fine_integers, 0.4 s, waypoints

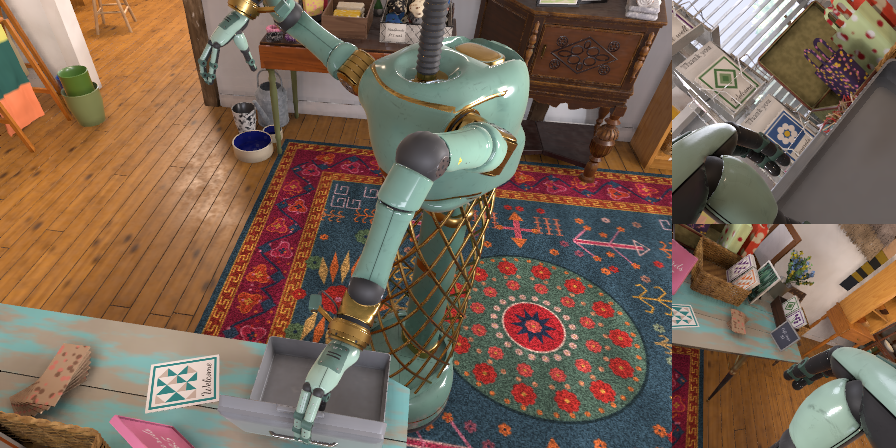R 342 -272 452, 0 0 -100, 100 0 0, 81, tips 13 -10 103, 18 89 104, 3 90 105. L 544 330 209, 40 24 -88, -76 -45 -47, 58, tips 13 -4 105, 18 -75 106, 4 -75 106. Camera 685 592 864, -42 -60 -68, -82 57 0
34222,-27241,45167,-22195,-22191,12,8060,1260,-1024,10333,1784,8896,10429,338,8956,10528,54402,32970,20928,-23487,13304,-3322,5833,1265,-427,10485,1784,-7505,10562,356,-7534,10550

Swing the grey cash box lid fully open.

34132,-27300,45181,-22204,-22201,-4,8060,1259,-1023,10334,1785,8896,10429,337,8955,10528,50170,29767,26376,-23499,13298,-3298,6212,1276,-218,10469,1779,-7639,10547,361,-7700,10538
